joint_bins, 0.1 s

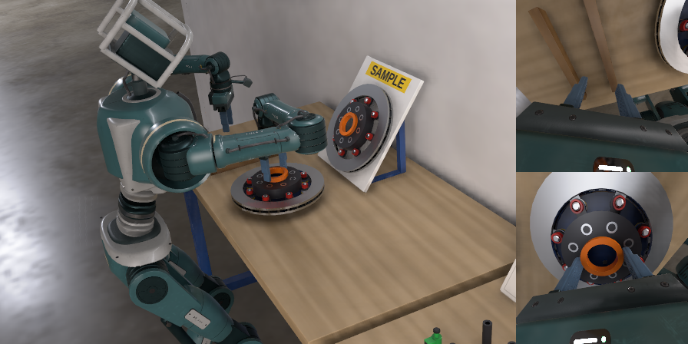R joints 92 21 -95 111 -90 85 -30, 363 -21 88, 0 0 -100, -86 -52 0, 73. L joints 91 72 -82 132 -84 97 -151, 328 268 148, 1 0 -100, -52 -85 0, 52. Torso joints 378. Base. Camera -235 -1625 968, 29 84 -45, 92 -38 -13

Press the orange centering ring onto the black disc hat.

128 128 125 128 127 125 128 146 128 128 128 128 128 128 128 120 128 128 128 128
